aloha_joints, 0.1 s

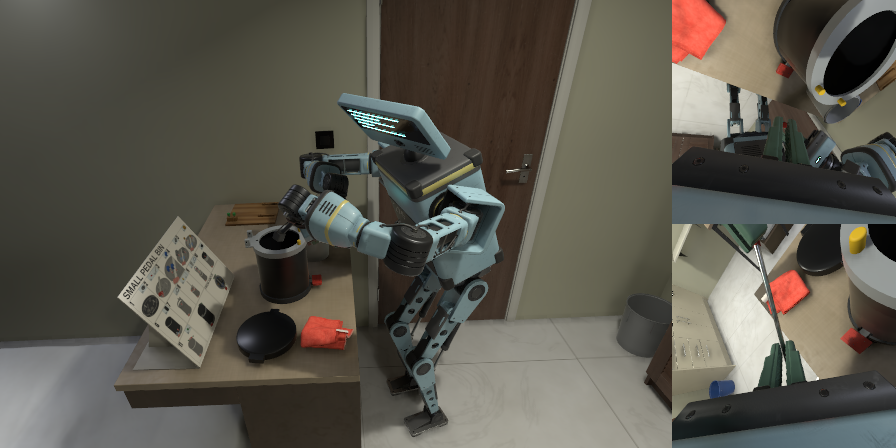R joints 109 26 -81 125 -107 58 -116, 382 76 1078, 19 68 -71, 68 -62 -40, 7. L joints 127 40 -91 89 132 -88 59, 470 133 1148, -27 -45 -85, 17 -89 42, 6. Torso joints 452. Base. Camera 655 1130 1773, -22 -84 -50, -96 27 -5
[2.225, 0.694, -1.587, 1.559, 2.312, -1.536, 1.026, 0.06, 1.897, 0.449, -1.407, 2.177, -1.870, 1.011, -2.019, 0.07, 0.452, 0.000, 0.000, 0.000]

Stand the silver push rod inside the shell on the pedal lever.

[2.224, 0.695, -1.587, 1.560, 2.314, -1.535, 1.028, 0.00, 1.896, 0.450, -1.408, 2.180, -1.877, 1.010, -2.016, 0.18, 0.452, 0.000, 0.000, 0.000]
